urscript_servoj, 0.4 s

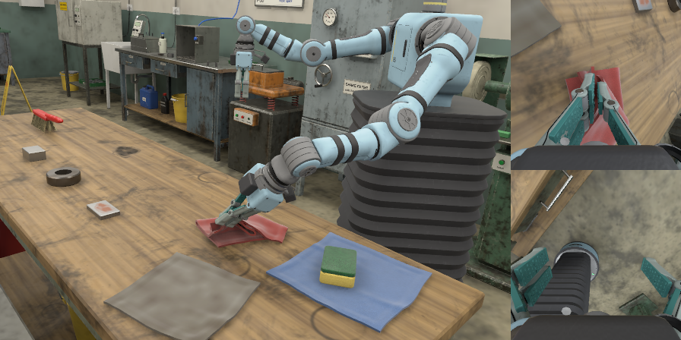R joints 70 0 45 0 -115 0, 553 -212 208, 0 0 -100, 0 -100 0, 120. L joints 36 40 42 69 -63 -13, 535 459 60, 61 -29 -74, 26 -80 53, 3. Torso joints 420. Camera 462 1321 484, 2 -94 -34, -100 -4 5
servoj([1.2161, -0.0002, 0.7921, -0.0004, -2.0091, 0.0000]) # right
rq_move(0) # right
servoj([0.6222, 0.6964, 0.7299, 1.2104, -1.1029, -0.2216]) # left
rq_move(248) # left
set_torso([0.420])

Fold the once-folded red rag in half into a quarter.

servoj([1.2166, -0.0001, 0.7907, -0.0002, -2.0083, -0.0001]) # right
servoj([0.5628, 0.7136, 0.7135, 1.3968, -1.0387, -0.5478]) # left
rq_move(244) # left
